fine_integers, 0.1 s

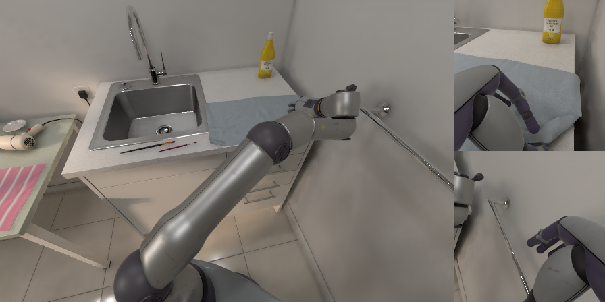R 396 -243 1225, 0 0 -100, 98 -20 0, 106, tips 16 -12 136, 28 115 137, 6 116 138, -18 116 134. L 756 21 955, 52 -15 -84, -30 -95 -1, 48, tips 17 -15 136, 22 -42 124, 6 -116 138, -18 -116 134. Head 27 49. Camera 40 35 1442, 59 30 -75, 45 -89 0
39552,-24251,122497,-24343,-19857,-3,10560,1641,-1207,13575,2838,11470,13733,550,11558,13784,-1762,11578,13387,75559,2107,95470,29114,-4479,8651,4770,1672,-1476,13642,2186,-4182,12426,550,-11612,13771,-1766,-11624,13396,4694,8483

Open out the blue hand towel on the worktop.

39543,-24244,122502,-24343,-19858,-3,10560,1640,-1205,13575,2838,11469,13733,550,11557,13784,-1762,11577,13388,75044,2526,96844,29189,-5628,8144,4770,1690,-1470,13638,2158,-4187,12490,550,-11608,13776,-1741,-11648,13400,4668,8486
